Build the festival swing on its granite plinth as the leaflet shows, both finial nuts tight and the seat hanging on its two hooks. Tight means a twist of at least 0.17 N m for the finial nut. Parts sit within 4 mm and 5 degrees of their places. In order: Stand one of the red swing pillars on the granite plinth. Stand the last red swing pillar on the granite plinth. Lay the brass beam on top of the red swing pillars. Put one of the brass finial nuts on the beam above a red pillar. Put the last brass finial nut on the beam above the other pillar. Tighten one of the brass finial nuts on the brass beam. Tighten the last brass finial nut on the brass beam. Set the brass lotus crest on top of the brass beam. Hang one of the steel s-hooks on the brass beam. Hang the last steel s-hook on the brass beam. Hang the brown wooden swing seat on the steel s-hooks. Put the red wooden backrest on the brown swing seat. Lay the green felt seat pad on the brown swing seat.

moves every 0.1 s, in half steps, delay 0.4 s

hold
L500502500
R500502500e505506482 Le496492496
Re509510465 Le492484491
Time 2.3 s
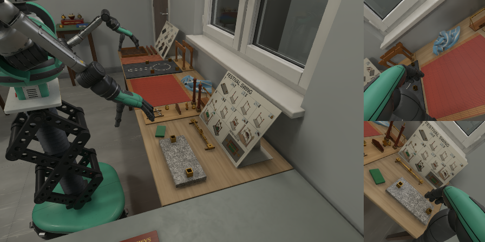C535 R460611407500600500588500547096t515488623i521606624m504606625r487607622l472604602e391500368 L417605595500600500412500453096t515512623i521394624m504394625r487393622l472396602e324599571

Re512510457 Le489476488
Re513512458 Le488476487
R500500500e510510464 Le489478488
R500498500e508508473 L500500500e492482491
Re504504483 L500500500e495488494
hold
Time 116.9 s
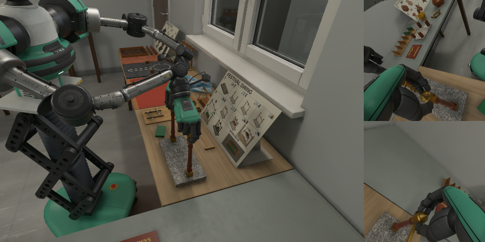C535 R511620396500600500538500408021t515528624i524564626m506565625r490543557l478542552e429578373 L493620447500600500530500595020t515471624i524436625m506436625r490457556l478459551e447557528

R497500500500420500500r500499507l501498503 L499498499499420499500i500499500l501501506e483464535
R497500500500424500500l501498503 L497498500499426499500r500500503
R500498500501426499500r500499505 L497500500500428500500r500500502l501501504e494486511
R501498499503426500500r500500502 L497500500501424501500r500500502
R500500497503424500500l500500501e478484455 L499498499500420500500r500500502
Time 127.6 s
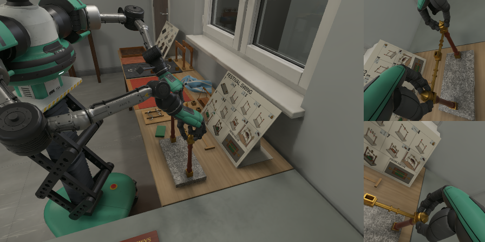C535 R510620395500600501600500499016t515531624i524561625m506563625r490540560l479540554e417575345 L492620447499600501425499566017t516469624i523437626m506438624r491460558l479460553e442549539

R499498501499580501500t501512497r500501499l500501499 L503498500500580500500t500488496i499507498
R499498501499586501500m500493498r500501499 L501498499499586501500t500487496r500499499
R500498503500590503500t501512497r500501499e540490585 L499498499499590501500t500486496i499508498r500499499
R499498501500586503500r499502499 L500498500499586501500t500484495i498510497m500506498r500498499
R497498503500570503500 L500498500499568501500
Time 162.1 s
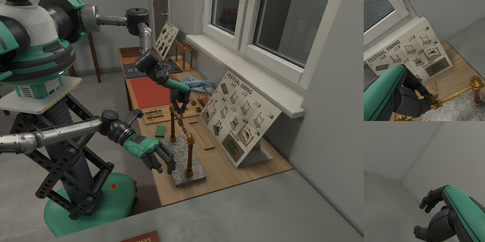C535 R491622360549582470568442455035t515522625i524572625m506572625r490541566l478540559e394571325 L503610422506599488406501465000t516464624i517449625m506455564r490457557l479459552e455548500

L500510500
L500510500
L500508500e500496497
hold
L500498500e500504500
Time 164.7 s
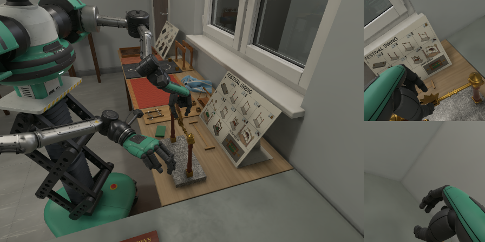C535 R491622360549582470568442455035t515522625i524572625m506572625r490541566l478540559e394571325 L502614422506599488406501465013t515473625i515434625m506457573r490459562l479462558e455550500

L500492500l500500501
L497472503r500501501
L497456506r500501501
L497452506
L497464506
L498480504
hold
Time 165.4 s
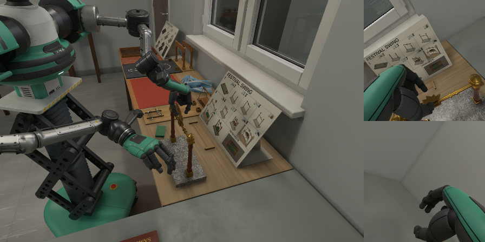C535 R491622360549582470568442455035t515522625i524572625m506572625r490541566l478540559e394571325 L502609422506599488406502465013t515473625i515434625m506457574r490460566l478461559e455548501

hold
L494498520503498500500t500497500i500501500
L488496543506496500500t500497499
L480498570508494500500t500493498i500505499m500500498r500500499l501499499e494488549
L471506589511490500500t500498500i500503500m500500501r500500501l501500500e489488562
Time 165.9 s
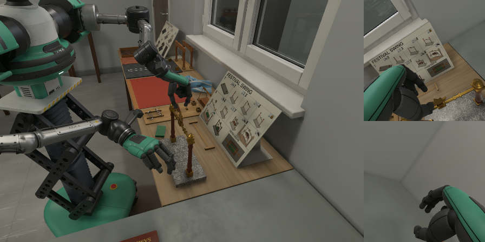C535 R491622360549582470568442455035t515522625i524572625m506572625r490541566l478540559e394571325 L502604423506599488406501465013t515473625i515434625m506457574r490460566l478461559e455546503

L462516600511488500500t500497500i500503500m499500500r500500499e484496569
L456524603511486500500t500495499i501504499m500500497r500500497l500500498e480502570
L452536601513482502500t500501500i500501500m500500501r499500500l500500501e479510563
L451546597513480502500i500499501m500500501r500500501l500500501e478514556
L448556591511480503500i499498501e478520547
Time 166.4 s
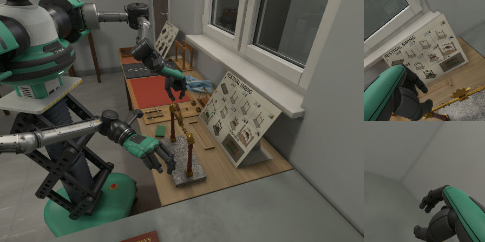C535 R491622360549582470568442455035t515522625i524572625m506572625r490541566l478540559e394571325 L496605442507600496409505458006t515468624i515437625m506457574r490460566l479461559e452544517

L448562586510480502500e477524546
L447570584508478503500e476530541
L447572581508478503500e476530536
L449576577507478505500e474530537
L450578573504478504500e475530531
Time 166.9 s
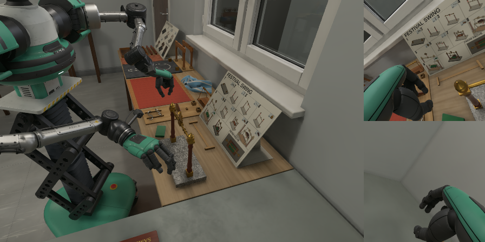C535 R491623360549582470568442455035t515522625i524572625m506572625r490541566l478540559e394571325 L482618468506600507418508444006t515469624i515438626m506457574r490460566l479461560e446549532

L450580573501476504500
L454578572500476506500
L459576568498478507500
L462572559495480507500
L471562545495484507500e479512519
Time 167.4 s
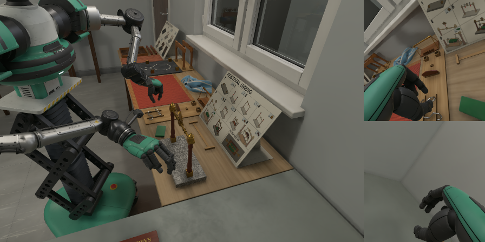C535 R491622360549582470568442455035t515522625i524572625m506572625r490541566l478540559e394571325 L470637487501599511429509430006t515469624i515438625m506457574r490460566l479461560e441555539

L483552532495490507500e490508507
L492542518497494503500
L493536507
L497520500
hold
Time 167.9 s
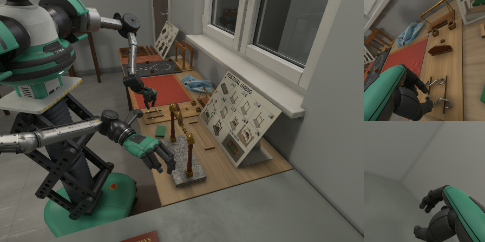C535 R491622360549582470568442455035t515522625i524572625m506572625r490541566l478540559e394571325 L460657503493599507443502418006t515469624i515438625m506457574r490460566l479461560e433562547

hold
hold
hold
L500512503
L498526504
L497530503
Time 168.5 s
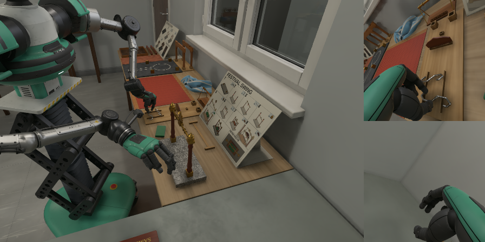C535 R491622360549582470568442455035t515522625i524572625m506572625r490541566l478540559e394571326 L459662504492599507444501417006t515469624i515438625m506457574r490460566l479461560e433565546

L497528503
L497524503
L499520501
hold
L500502500
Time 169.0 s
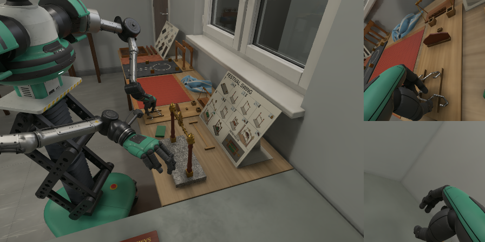C535 R491622360549582470568442455035t515522625i524572625m506572625r490541566l478540559e394571326 L458668505492599507444501417006t515469624i515438625m506457574r490460566l479461560e433567544

hold
Lt500500501
Lt500499501i500503500
Lt500496500i500505500
Lt500495500
Lt501494500i501505500
Li501505500
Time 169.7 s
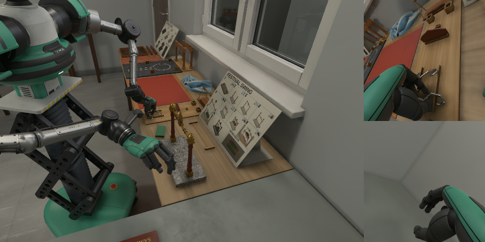C535 R491622360549582470568442455035t515522625i524572625m506572625r490541566l478540559e394571326 L458671505492599507444501417006t515468624i515438625m506457574r490460566l479461560e433569544

Lt501494500i501506500
Lt500493500i500505500
Lt500496499i500503499
Lt501493497i501506497m500500498r500500498l500500498
Lm500500497r500500497
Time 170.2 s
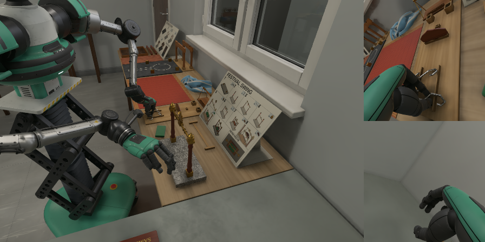C535 R491622360549582470568442455035t515522625i524572625m506572625r490541566l478540559e394571326 L458670504492599507444501417000t515464625i516445626m506457574r490460566l479461560e433569544

Lt501491497i501508498m500500497l501500497
Li501507499m500500497r500500497
Lm500500497l501499498
hold
Lm500499498r500499498l500499499
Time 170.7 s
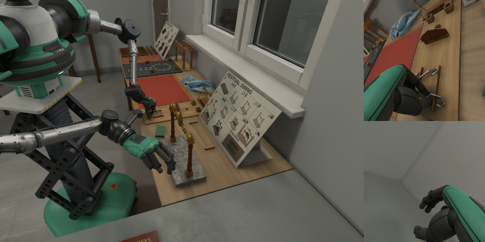C535 R491622360549582470568442455035t515522625i524572625m506572625r490541566l478540559e394571326 L458670505492599507444501417000t514462625i516447626m506457571r490460563l479461557e433569544

hold
Lt501494499i501505499m500500499l500500499
Lt500498500i500502500m500501500r500500501l501500500
Lt500501500i500499500m500501501r500501501l500500501
Lt500502500i500499500
Lt500502499i500498500
Lt500503499i499496500
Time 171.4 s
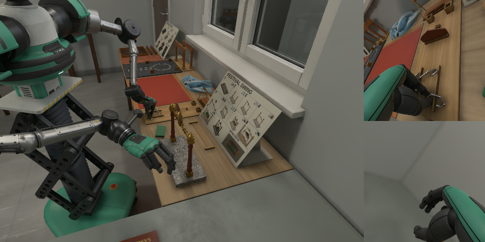C535 R491622360549582470568442455035t515522625i524572625m506572625r490541566l478540559e394571326 L458670505492599507444501417000t514462625i517447626m506456567r490459560l479460555e433569544

Lt500506500i498489501m500500501r500500501
Lt501507500i498484500m500500503r500500502l500500501
Lt501507500i499489498m500500504l500501503
Lt501503500i499491496m500500504r500500502
Li500496498r500500502
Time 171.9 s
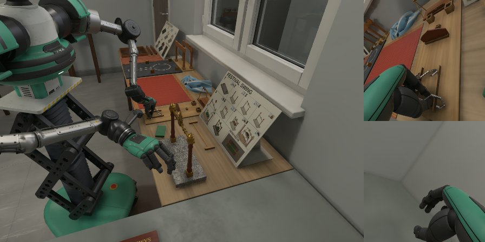C535 R491622360549582470568442455035t515522625i524572625m506572625r490541566l478540559e394571326 L458671505492599507444501417000t514465624i516447626m506457568r491460561l479460556e433569544

Li500501501m500500502r500500502l500500501
Li500503502
Lt502500500i500504501
hold
Lt501500500i500501500
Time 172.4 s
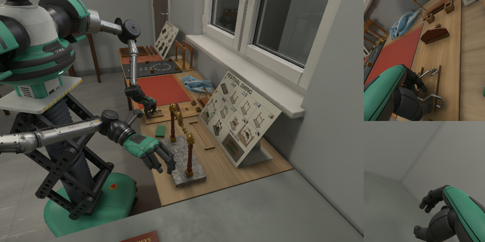C535 R491622360549582470568442455035t515522625i524572625m506572625r490541566l478540559e394571326 L458671505492599507444501417010t514470624i515434624m506457574r491460565l478461559e433569544

Lt501496499i500505499m500500499r499500499l501500499
Lm500500497r500500498l501500497
Lt501496500i501504499r500500497
Lm500500497r500500497
Lt500498500i500501500m500500497r500499498l500499498
L499504501t500502501i499496501m500500502r500499503l500500503
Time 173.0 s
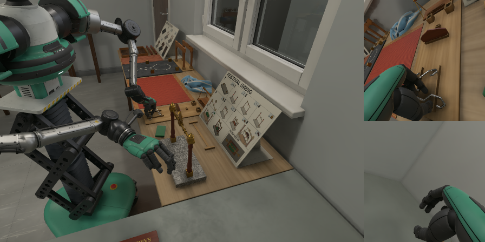C535 R491622360549582470568442455035t515522625i524572625m506572625r490541566l478540559e394571326 L458671505492599507444501417004t515467623i516441625m506457573r490460564l479461558e433569544

L499508501i499496501m500500502
L499508501t500503501r500500504
Lt500504501i499497501m500500502
Li499496501
Lt500505501
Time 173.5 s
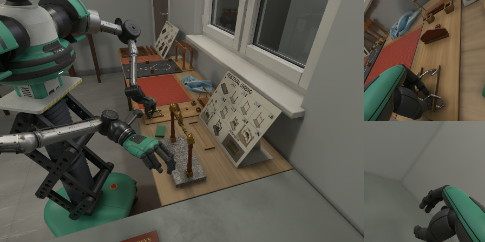C535 R490622360549582470568442455035t515522625i524572625m506572625r490541566l478540559e394571326 L458671505493600507444501417001t515465624i516441625m506457572r490459564l479461558e433569544

Lt500501501i500499501
Lt500498501i500502501
Li500503501
Lt500496500i500505500
Lt500494500i501506500
Li501507499
hold
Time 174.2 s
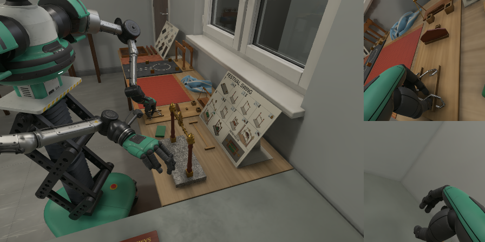C535 R490622360549582470568442455035t515522625i524572625m506572625r490541566l478540559e394571326 L458671504493600507444501417000t515465624i516442626m506457574r490460566l479461559e433569544

L501500501500500500500t501496498i501507497m500500499r500500499
Lt501495498i501508497m500500497r500500497l500500498
hold
Li501505498m500500497r500500497l500500497
Lm500500497r500500497
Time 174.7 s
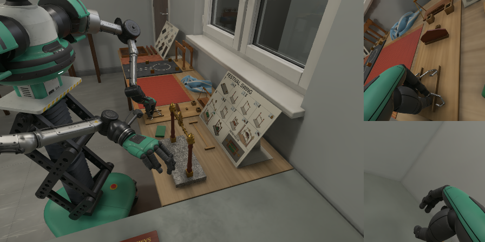C535 R490622360549582470568442455035t515522625i524572625m506572625r490541566l478540559e394571326 L458670504493600507444501417000t514461625i516445627m506457574r490460566l479461559e433569544

Lt501496499i501504499m500500499r500500499
Lt500499500i500501500m500500501r500500501l500500501
Lt500501500i499500500m500500502r500500502
Lt500502500i500499500
Lt500503500i500498500
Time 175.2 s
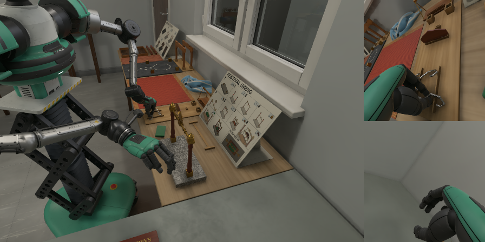C535 R491622360549582470568442455035t515522625i524572625m506572625r490541566l478540559e394571325 L458670505493600507444502417000t515462625i516446626m506457569r491460562l479461556e433569544

Lt500503500i500498500
Lt500506500i499493499m500500501r500500501l500500501
Lt500506500m500500502r500500502
Lt501505500i499496500m500500502l500500502
Lm500500502
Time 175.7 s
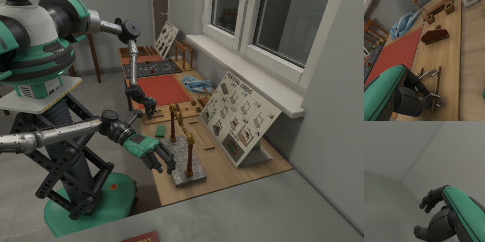C535 R491622360549582470568442455035t515522625i524572625m506572625r490541566l478540559e394571326 L459670505493600507444502417000t514464625i516444626m506457571r491460563l478461557e433569544

Ll501500501
Lt501502500
L499502499
L497512500r499500501
L496518501500500503500
L496520501
Lt501500500i500502499
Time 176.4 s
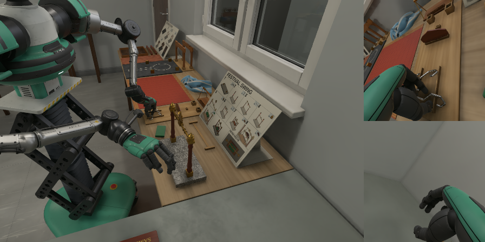C535 R491622360549582470568442455035t515522625i524572625m506572625r490541566l478540559e394571326 L458671505493600507444502417007t515469624i515438626m507457574r491460565l479461559e433569544

Lt501496499i501505498m500500498r500500498l500500498
Lm500500497r500500497
Li501506499m500500497l500500497
Lm500500497r500500497
Lm500500497r500500497l501500498
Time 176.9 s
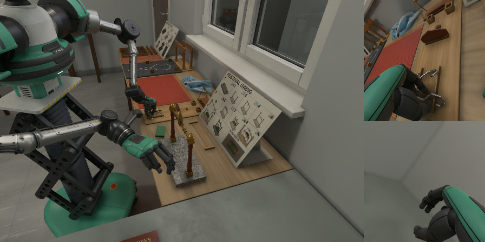C535 R490622359550582470568442455035t515522625i524572625m506572625r490541566l478540559e394571326 L458671505493599507444502417007t514469624i515438625m507457574r490460566l479461560e433569544

hold
Lm500500498r500499498l500499498
hold
hold
L501502501500500500500
hold
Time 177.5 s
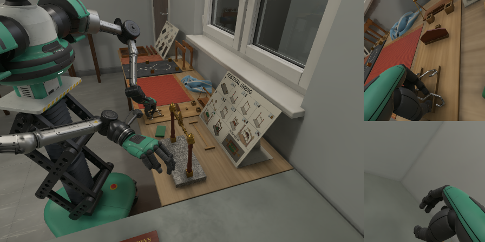C535 R490622360550582470568442455035t515522625i524572625m506572625r490541566l478540559e394571326 L459671505493600507444502417004t514468623i516441625m507456569r490460561l479460555e433569544

Lm500500499
Li500501500
hold
L500500500
hold
Li500501500
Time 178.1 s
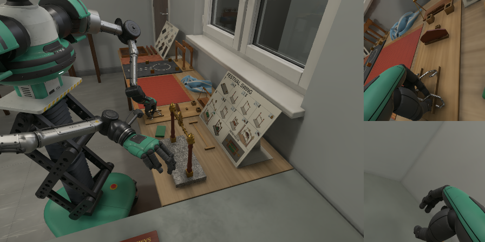C535 R491622360549582470568442455035t515522625i524572625m506572625r490541566l478540559e394571325 L459671505493600507444502417001t515466623i516444624m507456567r490459560l478460554e433569544

Lt500499500
hold
Lt500500501i500498500m500500502r500500502l501500501
Lt500502501i499496501m499500505r500500504l500500502
Li499494501r500501505
L499504501t500503501m500499504r500501504l500500502
L496516501t500503501i499496501m500500502r500500502
L493526501500500503500t500504501i499496501m500500502r500500501l500500502
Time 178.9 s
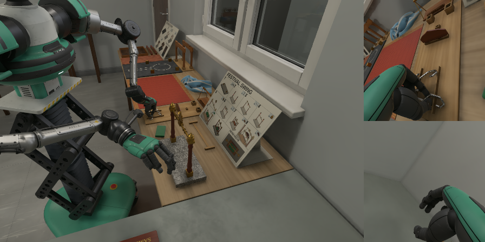C535 R491622360549582470568442455035t515522625i524572625m506572625r490541566l478540559e394571325 L459671505493600507444502417000t515465623i516444624m507456568r490459561l479460555e433569544

L491526502
Lt500505502i499496501m500500501
Lt500506502l501501501
Li499496501l501501501
L493524504t500508502
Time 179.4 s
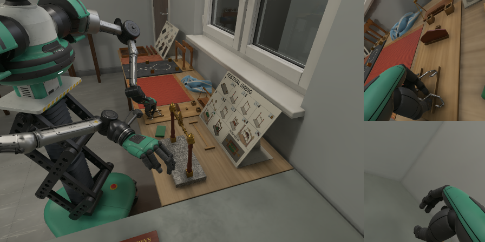C535 R490622359550582470568442455035t515522625i524572625m506572625r490541566l478540559e394571326 L459671504493600507444502417001t515465623i516440625m506456573r490460566l478460558e433570543

L493518504t501509502i499496501
L493510504t501509503
L494504503t501510503i499495502
L496502501t500510503
L496502498t499510502
L496502498500502500500
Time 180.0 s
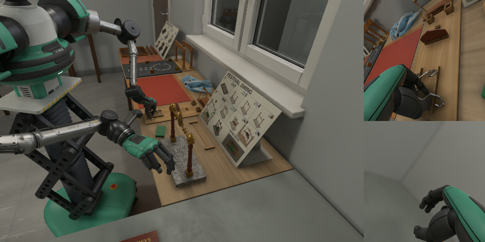C535 R490622359550582470568442455035t515522625i524572625m506572625r490541566l478540559e394571326 L459671504493600507444502417001t515464623i516440625m506456574r490460566l479461559e433570544

hold
Li500501500
Lt500495500i501509499
Lt500492499i501511499
Lt500491499i501510499
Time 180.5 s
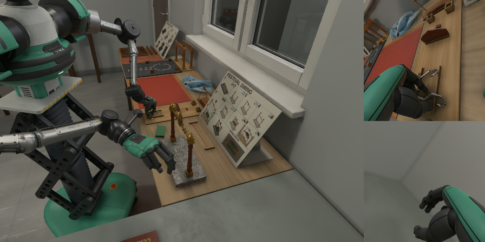C535 R491622360549582470568442455035t515522625i524572625m506572625r490541566l478540559e394571325 L458670505492599507444501417009t515469625i515435627m506456574r490460566l479461559e432569544

Lt500491499i501507499
Lt501493499
Lt501496498i501505498
Lt501494497i501507497m500500497r500499498l500500498
Lr500500497
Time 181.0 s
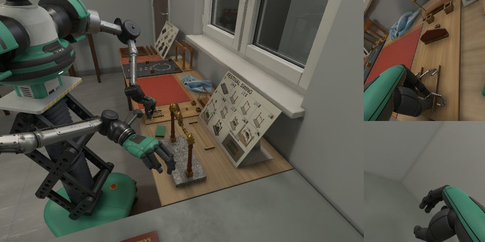C535 R490622360549582470568442455035t515522625i524572625m506572625r490541566l478540559e394571325 L458670504492599507443501418000t515464625i516445626m506456574r490460566l479461559e432569544

Li501505498m500500497r500500497l500500497
L500496500i501505499m500500497r500500497
L500482500
L501468501m500500497r500499498l500499498
L501464501
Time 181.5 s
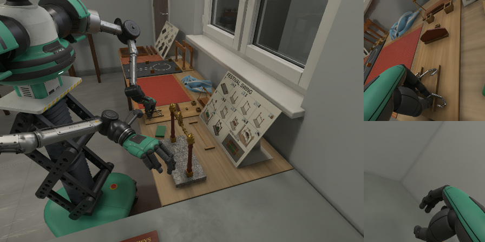C535 R491622360549582470568442455035t515522625i524572625m506572625r490541566l478540559e394571325 L458671505492599507443501418000t515463624i516447625m506456572r490460564l479461557e432569544

L500470500
L500484500
L500496500
hold
hold
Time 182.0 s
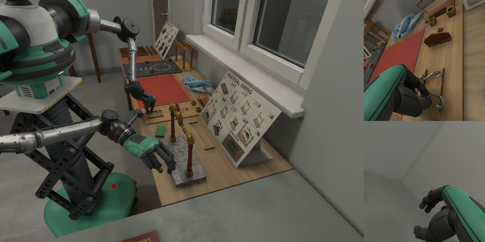C535 R491622360549582470568442455035t515522625i524572625m506572625r490541566l478540559e394571326 L458664505492599507443501418000t515463624i517447626m506456568r490459561l478460554e431566547

R493502498490494501500t500504500i500497500m500496500 L506494486492498500500e503490503
R487506498480486502500t500505500i500496500m500495500 L515486472479498498500e498484507
R480512496467480503500t500505500i500496500m500495500 L526478457468498497500
R475516493457474504500t500504500i500496500m500496500 L532474446459498497500
R472518496449472503500t500503500i500496500 L537472439453496497500
R473516497446470503500t500503499i500499500m500498499 L541470435452496495500
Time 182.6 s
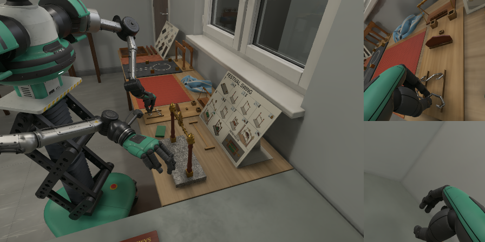C535 R490623360550580468570441460031t515524625i524571625m506570625r490541566l478540559e393570325 L459662503492600502444497417000t515463624i517447626m506456568r490459561l478460554e431564548

R475518499443472503500t501512497i499496499m500494498r500500498l501500499 L542468434449498495500
R476518500442474502500t500502500i499500500m500499500r500499500l501500500 L540468434449498495500
R477518502442474499500t500506498i500496499m500497499r500500499l501500499e496500498 L540470434449496495500
R480518502442476499500t499494501i501500501m500503501r500500501l500500501 L540470434449496495500
R483518505441478497500 L537474439453496497500e503500497
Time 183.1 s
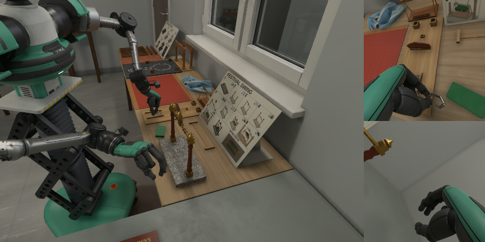C535 R484626358557566451576435501021t515529624i524565625m506565625r490541566l478540559e389570323 L467656487496595468446471421000t515463624i517447626m506456568r490459561l478460554e428561551

R483520508441480497500 L531478448461498495500e504500496
R484518512439480496500 L523482460469498496500
R485518514439480496500 L514488474479498498500
R485518516441482495500 L508494488489498500500
R486516518441484495500e514510509
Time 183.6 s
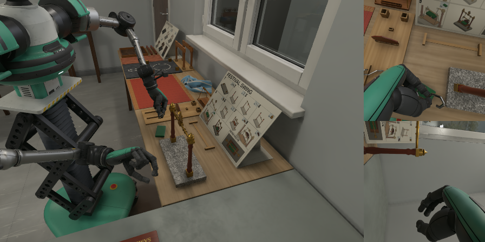C535 R478630358571531436569453555018t515531624i524564625m506564625r490540566l479540559e388571323 L479647467501568427446439442000t515463624i517447626m506456568r490459561l478460554e427561553

R489516521439486493500e517508509 L500500500t502495499i501506498r500499499
R492516527439486493500e515510511
R492516529439486493500e514512512
R492516532439486493500e515510511 L500500500
R491516535437488493500
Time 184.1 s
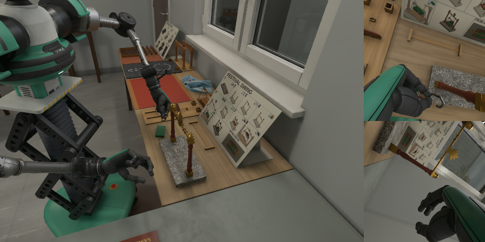C535 R475633362581496441558486580019t515530624i524564626m506564625r490541566l479540560e389573325 L482644461503558419446433450000t515463624i517447626m506456568r490459561l478460554e427562552

R493514539437490493500
R494512544438490492500
R494512546439490493500
R495512551439492493500e518506514
R495512556437494493500e521506516
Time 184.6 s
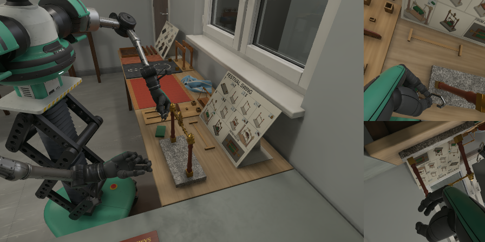C535 R473636372585462465548531582019t515530624i524564626m506564625r490541566l479540560e393576328 L482644461503558419446433450000t515463625i517447626m506456568r490458560l478460554e427562552

R495512559437496493500e519510518
R493514563437496493500e519512518
R493514572435496494500
R494510576436498496500
R492510580436500496500
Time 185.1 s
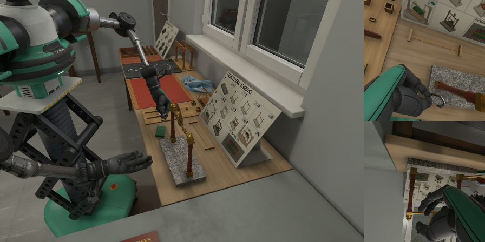C535 R471639386583445500546569556019t515530624i524564626m506564625r490541566l479540560e397579331 L482644461503558419446433450000t515463625i517447626m506456568r490458560l478460554e427562552

R491510585436502496500e527524541
R488510590436504496500e532528552
R487510596436506496500e531534564
R486512603436510499500e531542578
R484510607436512499500e526544593
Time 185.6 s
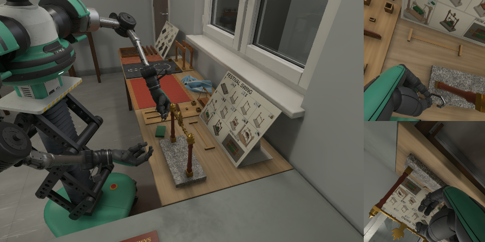C535 R469643409580452536550587504019t515530624i524564626m506564625r490541566l479540560e404585340 L482644461503558419446433450000t515463625i517447626m506456568r490458560l478460554e427562552

R484512607441512500500e520546604
R486512603446514501500e511540609
R498510589457512501500
R513502570470510500500
R525500548484506501500
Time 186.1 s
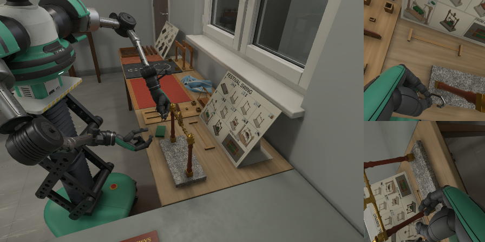C535 R466647434582474551550575457019t515530624i524564626m506564625r490541566l479540560e411593357 L482644461503558419446433450000t515463625i517447626m506456568r490458560l478460554e427562552

R529498528493502501500
R519498512
hold
hold
hold
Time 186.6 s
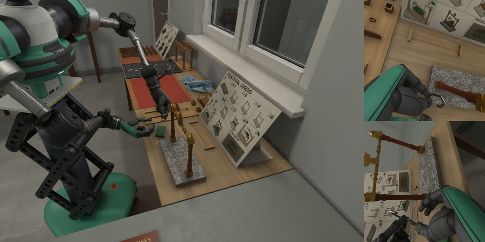C535 R468650456587492548545555429019t515530624i524564626m506564625r490541566l479540560e413600382 L482644462503558419446433450000t515463625i517447626m506456568r490458560l478460554e427562552

hold
R508500500501494499500
R515500502500490497500
R520498501499488496500
R521496502499488496500
R522498507
